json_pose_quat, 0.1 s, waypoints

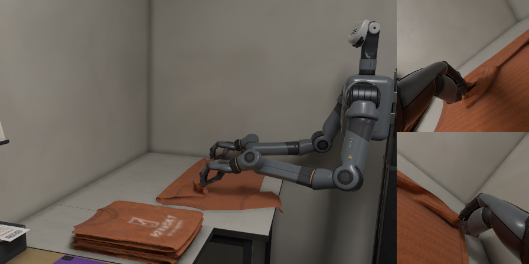R 744 -227 32, 56 1 -83, 83 3 56, 0, tips 17 44 121, 24 58 125, 6 60 125, -13 52 121. L 629 268 54, 47 1 -88, -88 -2 -47, 0, tips 16 -50 119, 24 -55 124, 6 -54 124, -13 -51 121. Base. Camera 181 1737 550, 31 -93 -18, -95 -32 3
{"right": {"position": [0.744, -0.227, 0.032], "rotation": [0.208, 0.664, 0.687, 0.209], "gripper": 0.000, "thumb": [0.017, 0.044, 0.121], "index": [0.024, 0.058, 0.125], "middle": [0.006, 0.060, 0.125], "ring": [-0.013, 0.052, 0.121]}, "left": {"position": [0.629, 0.268, 0.054], "rotation": [0.173, -0.694, 0.677, -0.173], "gripper": 0.000, "thumb": [0.016, -0.050, 0.119], "index": [0.024, -0.055, 0.124], "middle": [0.006, -0.054, 0.124], "ring": [-0.013, -0.051, 0.121]}, "base": [0.000, 0.000, 0.000]}

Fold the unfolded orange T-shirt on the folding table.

{"right": {"rotation": [0.204, 0.666, 0.688, 0.203], "thumb": [0.021, 0.066, 0.110], "index": [0.024, 0.040, 0.118], "middle": [0.006, 0.049, 0.120], "ring": [-0.013, 0.053, 0.121]}, "left": {"position": [0.625, 0.267, 0.044], "thumb": [0.021, -0.065, 0.111], "index": [0.023, -0.041, 0.117], "middle": [0.006, -0.048, 0.120], "ring": [-0.013, -0.052, 0.121]}}
